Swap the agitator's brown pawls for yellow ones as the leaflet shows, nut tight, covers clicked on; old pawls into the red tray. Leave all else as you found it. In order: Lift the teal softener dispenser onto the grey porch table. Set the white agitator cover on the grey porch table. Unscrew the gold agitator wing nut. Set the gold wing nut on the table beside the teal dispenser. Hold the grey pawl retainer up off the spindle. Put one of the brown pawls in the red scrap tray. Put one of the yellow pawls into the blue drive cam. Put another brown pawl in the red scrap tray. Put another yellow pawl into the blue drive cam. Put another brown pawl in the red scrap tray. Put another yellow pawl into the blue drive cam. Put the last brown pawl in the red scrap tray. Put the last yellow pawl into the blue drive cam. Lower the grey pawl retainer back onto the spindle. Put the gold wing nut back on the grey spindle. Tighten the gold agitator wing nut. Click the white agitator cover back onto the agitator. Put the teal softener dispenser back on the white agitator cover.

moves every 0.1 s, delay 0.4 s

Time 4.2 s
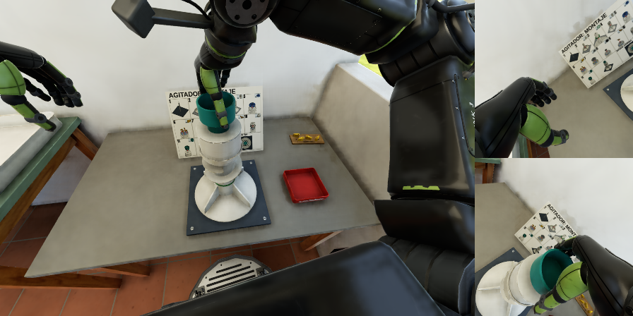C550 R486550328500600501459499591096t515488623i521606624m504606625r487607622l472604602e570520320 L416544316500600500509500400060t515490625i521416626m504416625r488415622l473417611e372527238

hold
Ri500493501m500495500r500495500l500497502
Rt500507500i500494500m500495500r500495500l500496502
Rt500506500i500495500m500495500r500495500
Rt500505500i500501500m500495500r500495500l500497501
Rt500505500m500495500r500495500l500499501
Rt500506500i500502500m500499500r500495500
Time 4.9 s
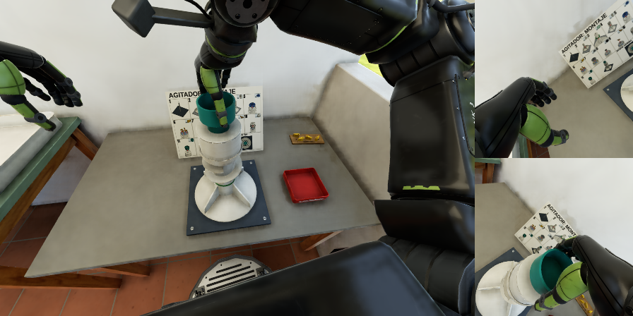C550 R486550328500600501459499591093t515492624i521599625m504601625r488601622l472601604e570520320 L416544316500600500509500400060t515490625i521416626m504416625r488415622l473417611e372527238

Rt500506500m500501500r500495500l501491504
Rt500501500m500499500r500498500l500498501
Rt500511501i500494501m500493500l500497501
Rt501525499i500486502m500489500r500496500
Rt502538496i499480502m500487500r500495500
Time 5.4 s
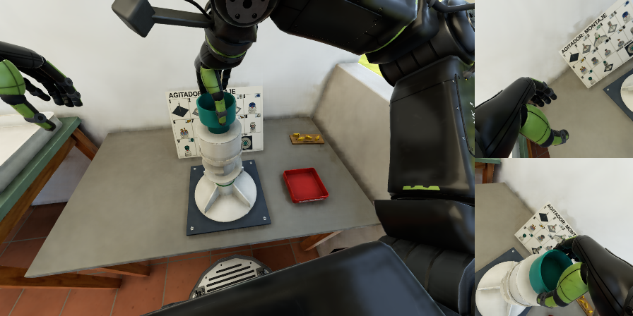C550 R486550328500600501459499591081t515502624i521598625m504596625r488593622l472598606e570520320 L416544316500600500509500400060t515490625i521416626m504416625r488415622l473417611e372527238

Rt502536495i499483501m500487499r500494500
Rt502537495i499483501m500486499r500494500l500503499
hold
Rr501494500
Rt501537494r501495500
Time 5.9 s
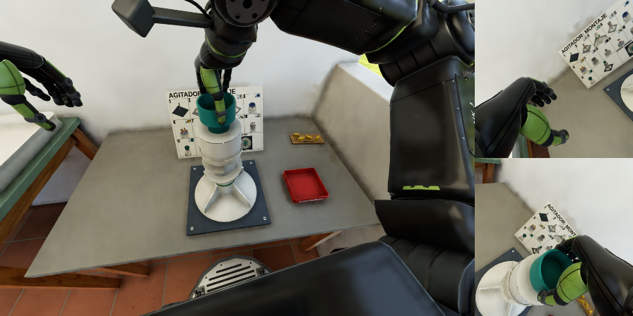C550 R486550328500600500459500591075t515505625i521594626m504596625r487591621l473590609e570520320 L416544316500600500509500400060t515490625i521416626m504416625r488415622l473417611e372527238

hold
R502498500
R503495501e503496497
R503492502501500501500
R502489501
R502487499
R501482499t499536494m501486499
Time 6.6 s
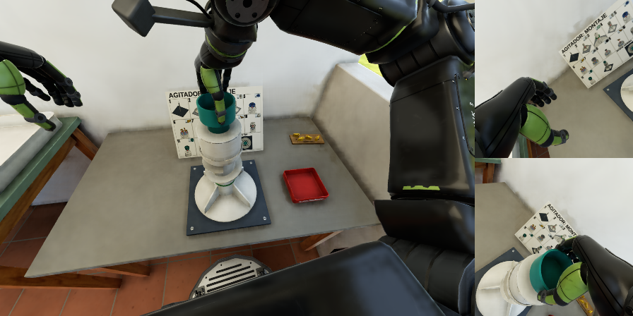C550 R486550328500600500458500591075t516505625i521594626m503596625r487591621l473592608e570520320 L416544316500600500509500400060t515490625i521416626m504416625r488415622l473417611e372527238

R506477503500501500500
R516475509500504500500
R529477516500508500500 L506500500
R541483521500510500500 L516501501
R547493524500511500500 L527501503
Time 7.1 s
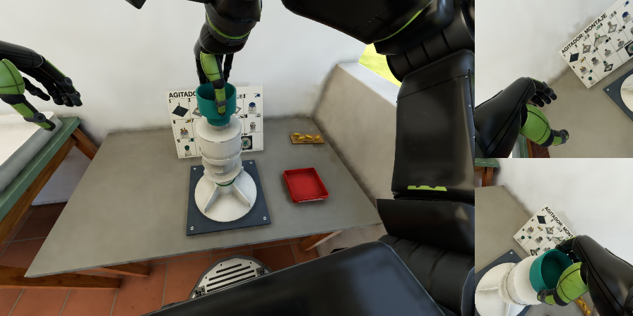C550 R487543329499600501459499591075t516505625i521594626m503595625r487591621l473592608e570517318 L416544316500600500509500400060t515490625i521416626m504416625r488415622l473417611e372527238

R547507526500513500500e532512492 L537502505
R543521525500513500500e531516492 L543504506
R538532522501512499500 L547504506
R533540519501512499500 L549504506
R527544517500511500500 L550504507
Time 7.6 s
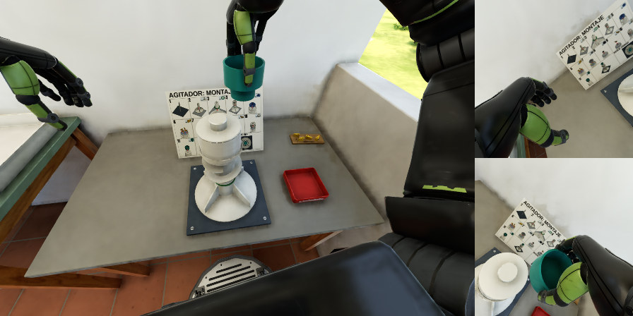C550 R503534338499600501472499596075t515505624i521594626m504595625r487591621l473592608e581518315 L422545317500600500509500400060t515490625i521416626m504416625r488415622l473417611e373525242

R524546515500510500500 L549504509
R524545513500510500500 L548503509e532483529
R524544513500510500500 L548503508e535483527
R523544514501510500500 L550503507e538486527
R523544515501510500500 L549504507
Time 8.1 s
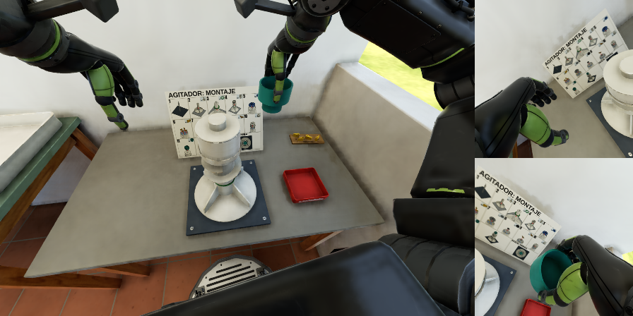C550 R523553351500600501496499600075t515505624i521594626m504595625r487591621l473592608e595530311 L447548321499600500509500400060t515490625i521416626m504416625r488415622l473417611e384517258

R524544515500511500500e511516493 L547505507
R525544514500511500500 L538508505
R525544513501510499500 L523514502
R524544513500510499500 L510517501
R522543514500510500500 L503517499
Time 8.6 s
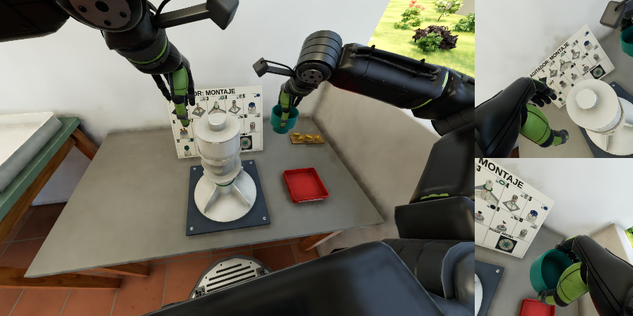C550 R536579359500600501515499599075t515505624i521594626m504595625r487591621l473592608e604542307 L475550326499600500510500400060t515490625i521416626m504416625r488415622l473417611e404508274

R524544514501510500500 L500513498
R526545514501510500500e502512498 L499506498
R525543513500510500500
R522539512501509500500
R516534509501507500500
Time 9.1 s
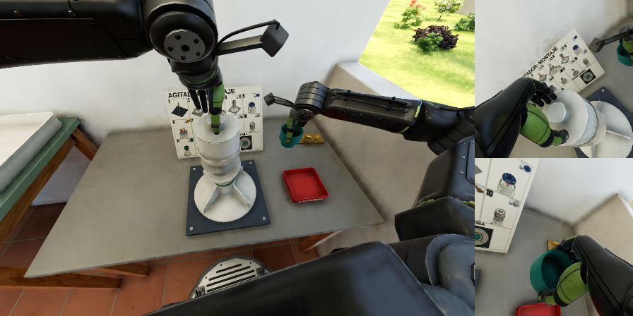C550 R550604367500600500534500594075t515505624i521594626m504595625r487591621l473592608e607551305 L487558328499600500510500400060t515490625i521416626m504416625r488415622l473417611e414510281

R509526505
R503519502
R501514500
R500510499500501499500
hold
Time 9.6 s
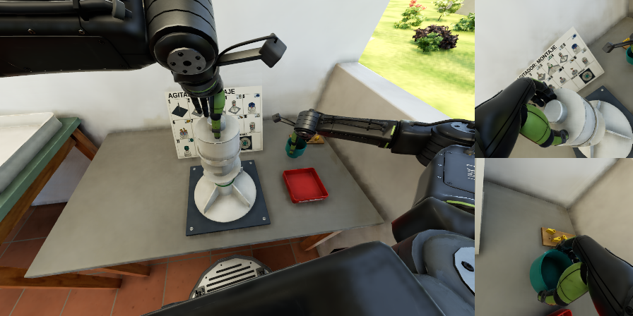C550 R563628375500600501550499587075t515505624i521594626m504595625r487591621l473592608e607559305 L487560328500600500509500400060t515490625i521416626m504416625r488415622l473417611e414510281

hold
hold
hold
hold
R499498499t499536495r502494500 L499499499
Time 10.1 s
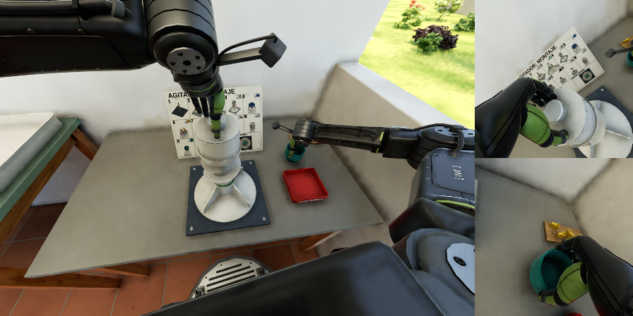C550 R564636375501600501551499586075t515505624i521594626m504595625r487591621l473592608e605562306 L487560328500600500509500400060t515490625i521416626m504416625r488415622l473417611e414510281

R498498498 L497499499
hold
R498498499
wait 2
Rt500526498i499489501m501490500r501496500 Lt500495500i500504500m500505500r500505500l499497498
Rt500508500i500497500m500497500r500499500 L499499498l499497498
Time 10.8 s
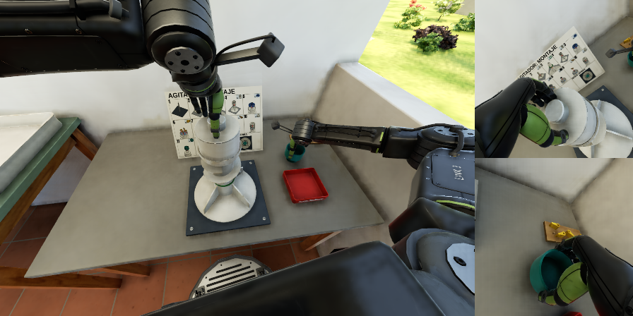C550 R563636375501600501551499586075t515505625i521594626m504595625r488591621l473592608e606562306 L486560328500600500510500400060t515490625i521416626m504416625r488415622l473417611e413511281

Rt500499500i500501500m500501500r500501500l500501500 Lt500495500i500504500m500505500r500505500l499497498
Rt500497500i500502501m500504500r500504500l500503499 Lt500496500i500505500m500505500r500505500l499497498
Rt500494500i500503501m500505500r500506500l500506497 Lt500496500i500505500m500505500r500505500l499497498
Rt500486498i499506499m500510500r500510500l500509496 Lt500496500i500502500m500505500r500505500l499497498
Rt501487498i499509497m500506500r500508500 Lt500496500i500499500m500505500r500505500l499492498
Rt500492499m500502500r500507500l499506497 Lt500496500m500500499r500505500
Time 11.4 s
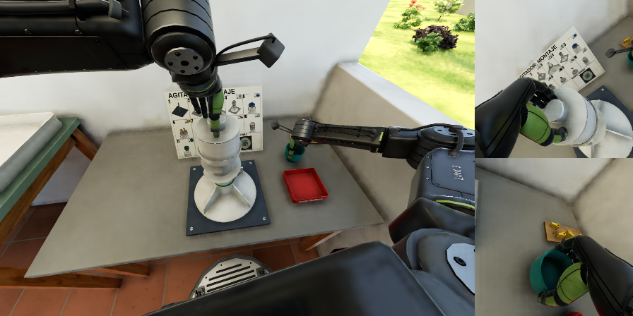C550 R563636375501600501551499586079t515502624i522595626m504597625r488592621l473593608e605562306 L486560328500600500509500400051t515486625i521420626m504421625r488420622l473417611e413511281

Rt500499500i500505498 Lt500496500r500505500
Rt500502501i500502499 Lt500496500m500499500r500505500
Ri500499500 Lt500496500r500505500
Ri500501500 Lt500496500r500505500
Lt500496500r500505500
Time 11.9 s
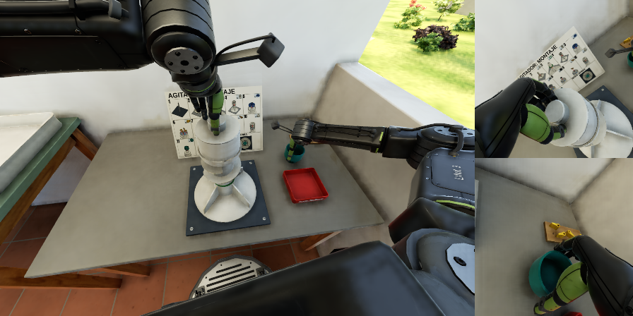C550 R563636375501600501551499586096t515487623i521604625m504605625r488604622l473601604e605562306 L486560328500600500509500400042t515480625i521421626m504425625r488428622l472411609e413511281

Rt500501500 Lt500494498i500505499m500503499r500494500
R500497499 Lt501483495i500511498m500507498l501501500
R500492499 Lt502473490i499517497m500510497
R499485499 Lt503471490m500510497l500501500
R499481499 Li499517497r500501500l500502501
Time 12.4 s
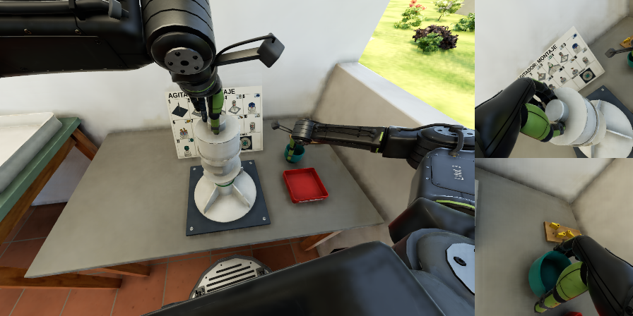C550 R563636375501600501551499586096t515489624i521602625m504604625r487604622l472601604e605562306 L486560328500600500509500400039t515476625i521420626m504423626r488436622l472410609e413511281

R500479499e503491498 Lm501511498r500501500
R499482499e502492499
R499487499e502494499 Ll500499500
R499493499500500500500
hold
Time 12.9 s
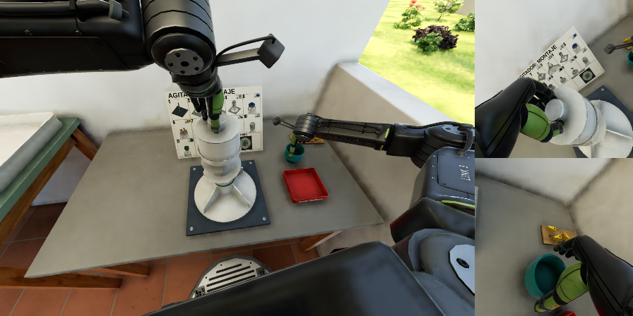C550 R563630375501600501551499586096t515490624i521603625m504604625r487604622l472601604e606560305 L486560328500600500509500400035t515473624i521422625m504424625r488428622l472411609e413511281

hold
hold
Rt500510501i500495500m500493500r500493500l500494503 L501496500
Rt500515501i500490500m500488500r500488500l500490505 L502493502
Rt500514501m500488500r500488500l500490504 L502491502t503471489i500518496
Rt500511500i500494499m500488500r500488500l500490503 L500488500t503468487i500519496m500511496e502493497
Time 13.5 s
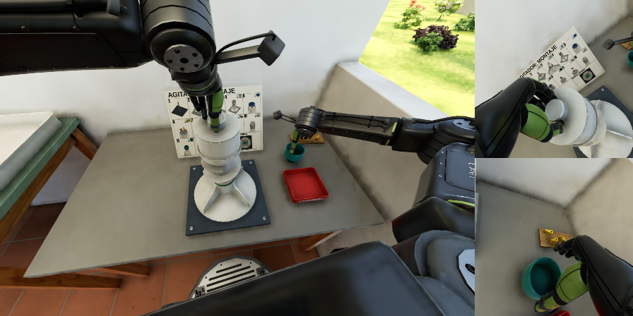C550 R563625375501600501551499586096t515490624i521603625m504604625r487604622l472601604e607557305 L486560328500600500509500400035t515473624i521422625m504424626r488429622l473412610e413510281

Rt500504500i500493499m500489500r500489500l500493501 L500485498t503469488
Rt500505500i500490500m500495500r500495500 L499479498
Rt500499500i500501500r500497500l500499500 L499472498
R499497498t500510499i500499500m500498499r500498500 L499465499
R493490495500497500500t500502500i500497500m500498500 L498463498
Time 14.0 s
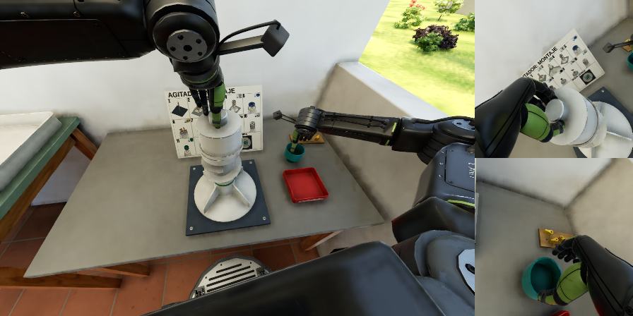C550 R563625375501600501551499586070t515506625i521592626m504590625r488591622l472589609e607557305 L487557328500600500509500400035t516473624i522422625m504424626r488429622l473412610e415509281

R486482490500494500500t500510500i500493500m500497500l500499500 L493464497
R478474485500492500500t500498500i500497500m500499501 L477470496501499500500e488492486
R472468482500490500500 L460480495500498500500e474498483
R467464480500488500500 L452497494500498500500e465507484
R465463478500488500500 L453515494500497500500e463515486
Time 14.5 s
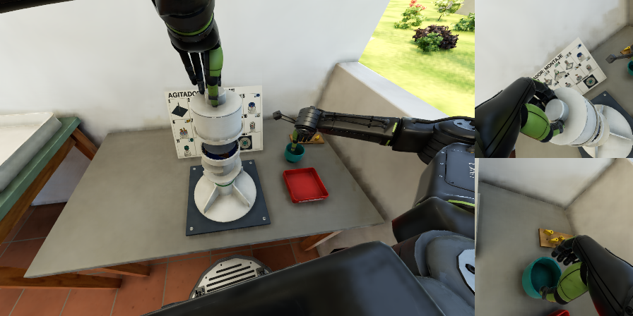C550 R562623374501600501549499587056t515514624i521585626m504583625r488583622l472586609e607556305 L487541328500600500510500400035t516473624i522422625m504424625r488429622l473412610e416504277

R466462478500488500500t500499500 L461530495500497500500e467519489
R468462478499487500500 L470540495500498500500
R468461479499487500500 L475545496500498500500
R468461479500488500500 L475547497500497500500
R466462479500488500500 L476547497
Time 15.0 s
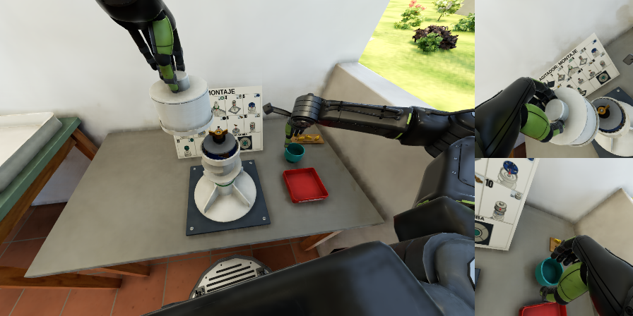C550 R547607365500600501531498595055t515512624i521582626m504582626r488583622l472584609e607551305 L467536326500600501513501401035t516473624i522422625m504424625r488429622l473412610e402506269

R465462480499487500500 L477546497500498500500e481523493
R465461480499487500500 L477545496e483522491
R466462480500488500500 L476545495500498500500e483525490
R465466477500487500500 L475546496500497500500e483528490
R463470475500487501500 L475547497e485527489
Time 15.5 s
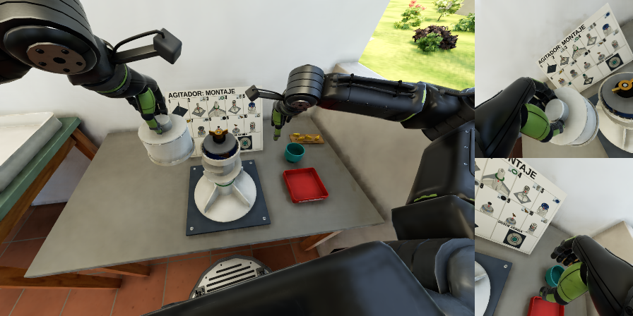C550 R529586354500600502508498600056t515512624i521582626m504582626r488583622l472584609e601544310 L453561325500600501517501401035t516473624i522422625m504424625r488429622l473412610e387520265

R460474475500487501500 L475547497500498500500e487525488
R458478474500486500500 L475546497500497500500
R459483473499486500500e467482508 L477546498
R462489474499488500500 L478546498501498501500
R471501481500491501500 L481542497501498501500
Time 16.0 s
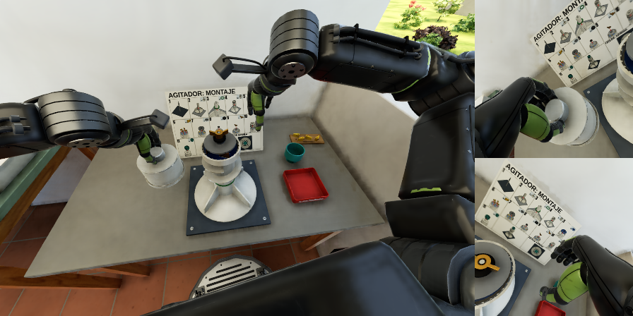C550 R509567342500600501483499599056t515512624i521582626m504582626r488583622l472584609e589533316 L439588324500600500521500402035t516473624i522422625m504424625r488429622l473412610e378534260

R482512489500494501500 L485537497500498500500
R494516495 L491528499
R500515499 L496520500e500507501
R502509500 L499515500
L500512500
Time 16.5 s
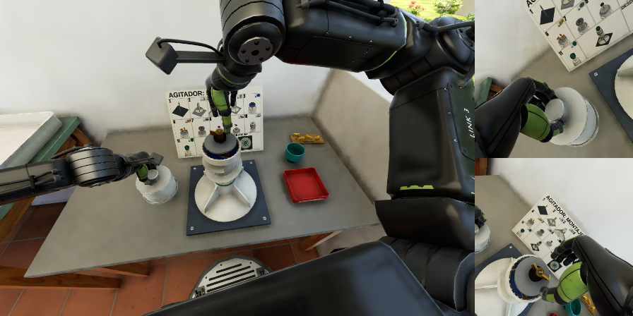C550 R488560329500600501461499592056t515512624i521582626m504582626r488583622l472584609e573525321 L427614323499600500525501403035t516473624i522422625m503424625r488429622l473412610e373548254

L501506499
L501501499
R501499499
hold
hold
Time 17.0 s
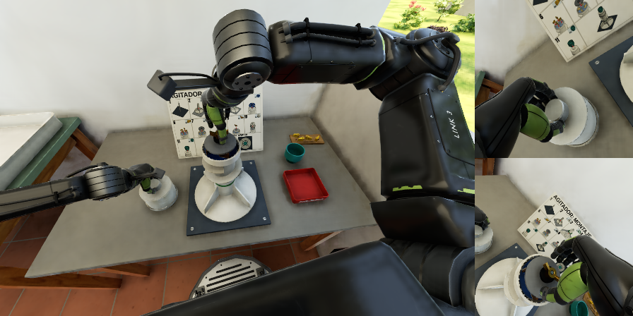C550 R486567328499600500459499591056t515512624i521582626m504582626r488583622l472584609e571528322 L424627323499600500526500403035t516473624i522422625m503424625r488429622l473412610e372553253

hold
R502500499 L501498500
L502498500
R502500500 Lt502469488i498520496m502512497
hold
R501499499
hold
R495499498
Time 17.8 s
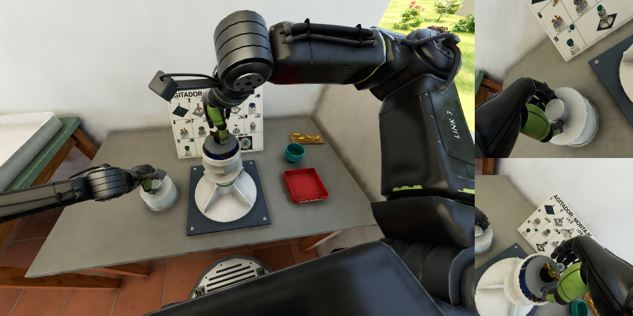C550 R486567328499600500459499591056t515512624i521582626m504582626r488583622l472584609e572528322 L424627323499600500526500403035t516473624i522422625m503424625r488429622l473412610e372554254

R486500497
R479500500
R478499506
R482498512
R488498518
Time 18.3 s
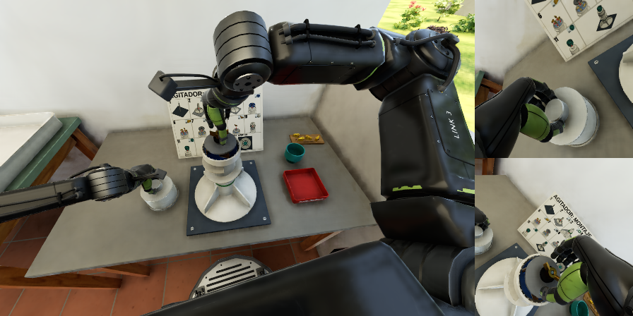C550 R486567328499600500459499591056t515512624i521582626m504582626r488583622l472584609e571528323 L424627323499600500526500403035t515473624i521422625m505424625r488429622l473412610e372554254

R494499522
R501499523
R509499517
R516500507e516501497
R513499496
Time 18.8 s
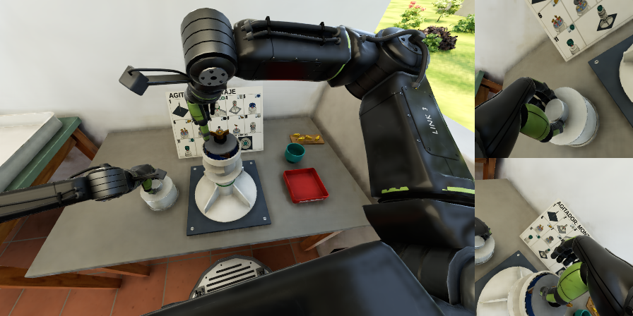C550 R475567333500600500459500591056t515512624i521582626m504582626r488583622l472584609e561528325 L424627323499600500526500403035t515473624i521422625m505424625r488429622l473412610e373554254

R503498488
R498498483
R500499481
R507500482t502496500
R514499485t502496500 L501498499
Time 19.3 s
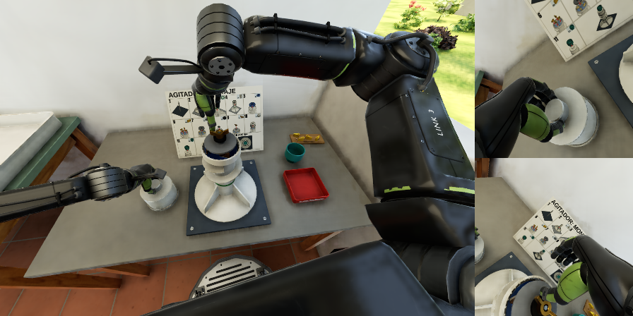C550 R479567340499600500459499591056t515512624i521582626m504582626r488583622l472584609e565529324 L424627323499600500526500403035t515473624i521422625m505424625r488429622l473412610e372554253

R518498492t501495500
R519498501
R517498508500501500500
R514499513t498497500
R508499516t497498500
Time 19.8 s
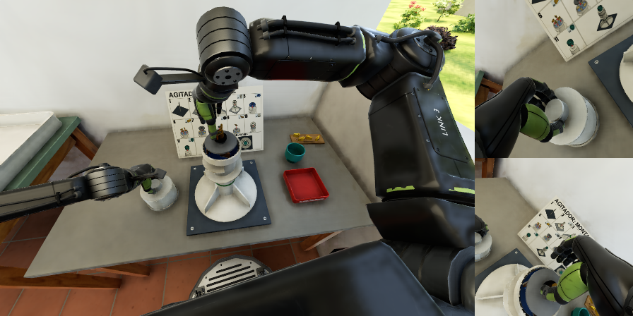C550 R481567331499600501459499591054t516513624i521582626m504582626r488583622l472584609e567528323 L424627323500600500526500403035t515473624i521422625m505424625r488429622l473412610e373554253

R501499517t496500500
R494499516t496502500
R487499512t496505500
R484499506t497507500e484495503
R482499499t501509500
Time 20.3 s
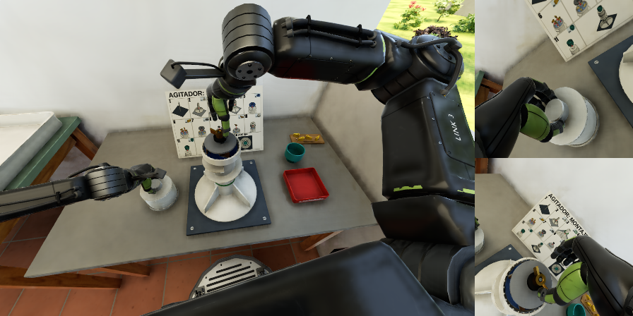C550 R488566336499600500460499592060t518507624i521582626m504582626r488583622l472584609e574530322 L424627323499600500526500403035t515473624i521422625m505424625r488429622l473412610e372554254

R483499491t505509501
R486499484500501501500t509507501
R493499480t509504501
R500499479t508500500
R508499481t506497500
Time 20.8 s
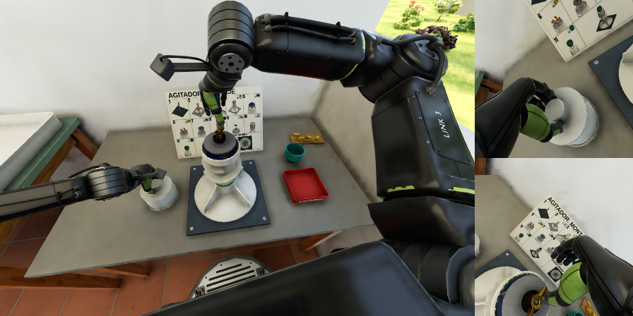C550 R482567342500600500459500591059t507508624i521582626m504582626r488583622l472584609e568530324 L424627323499600500526500403035t515473624i521422625m505424625r488429622l473412610e372554254

R515499486500501500500t504496500 Lt503470489
R519499493t502494500
R520499501t500494500
R518499508t498493500
R514499513t496494500
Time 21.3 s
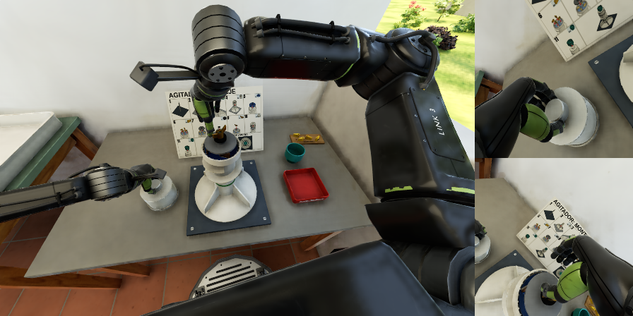C550 R480566333499600501460499592050t517518624i521582626m504582626r488583622l472584609e565528324 L424627323499600500526500403035t515473624i521422625m505424625r488429622l473412610e372554253

R507499516t494496500
R500499518t494498500
R493499516501501500500t493501500
R487499511t494504500e486497503
R483499505500500500500t497508500e483495503
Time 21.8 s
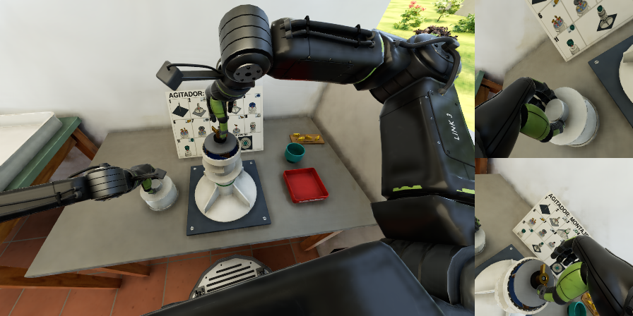C550 R488566335499600500461499592057t521510624i521582626m504582626r488583622l472584609e574530322 L424627323499600500526500403035t516473624i521422625m505424625r488429622l473412610e372554254

R482499498t501510500
R483499490t506510501
R487499484t510508501
R492500480501501500500t512504501
R500500479t511499501
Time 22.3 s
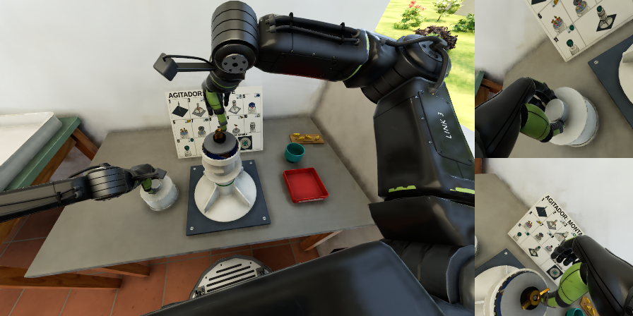C550 R483566342500600500462500592063t508505624i521582626m504582626r488583622l472584609e569530324 L424627323499600500526500403035t516473624i521422625m505424625r488429622l473412610e372554254

R507499482t508497501
R514499486t505495501
R518499492t502494500
R520499501499501501500t499494500
R518499508t496495500
